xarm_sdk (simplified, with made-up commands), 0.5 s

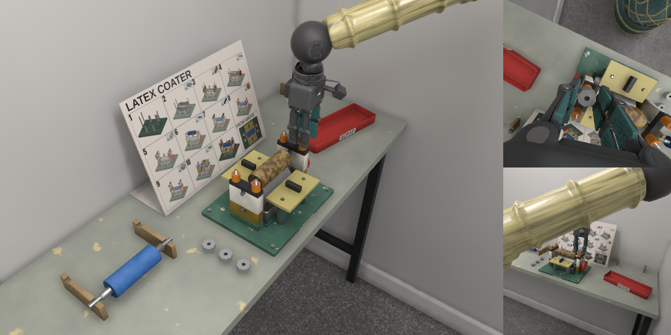R 643 -466 176, 0 -1 -100, 16 99 0, 34. Base. Camera 432 396 792, 29 -72 -63, -93 -37 0
arm.set_servo_cartesian([642.7, -466.2, 176.0, -179.7, 0.3, 170.6])
arm.set_gripper_position(255)
base.move(0.0, 0.0, 0.0)

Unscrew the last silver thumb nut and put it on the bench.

arm.set_servo_cartesian([641.3, -465.9, 176.0, -179.8, 0.3, 116.3])
